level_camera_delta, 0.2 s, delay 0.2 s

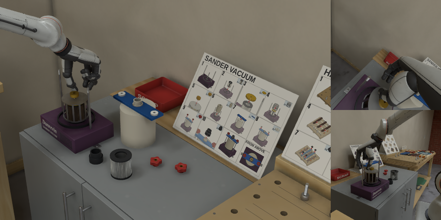R -289 945 1731, 0 100 0, 68 1 73, 32, tips 25 43 175, 34 97 178, 9 97 178, -14 57 93, -31 56 84. Base. Camera 1114, 1 51 86, 100 -1 0

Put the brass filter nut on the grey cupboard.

R493500467500495500510t497490502i500500500r499500500l500500499 B500500500
